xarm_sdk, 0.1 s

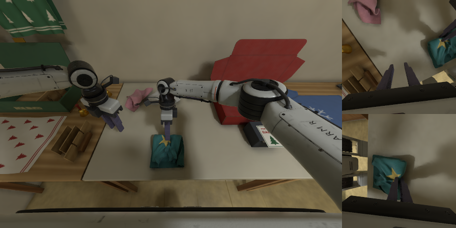R 431 17 34, -36 0 -93, 93 -1 -36, 8. L 435 246 120, -1 0 -100, -35 -94 0, 37. Base. Head 0 50. Camera 147 0 552, 64 0 -77, 0 -100 0
right.set_servo_cartesian([431.4, 16.8, 33.9, -159.2, 0.2, 89.3])
right.set_gripper_position(55)
left.set_servo_cartesian([434.5, 245.6, 120.1, 179.9, 0.3, -20.7])
left.set_gripper_position(249)
base.move(0.0, 0.0, 0.0)
head.move(-0.1, 49.9)

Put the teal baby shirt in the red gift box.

right.set_servo_cartesian([424.1, 15.8, 61.0, -160.7, 0.2, 89.3])
right.set_gripper_position(35)
left.set_servo_cartesian([434.5, 245.5, 120.3, 179.9, 0.3, -20.7])
base.move(0.0, 0.1, 0.0)
head.move(-0.1, 49.8)
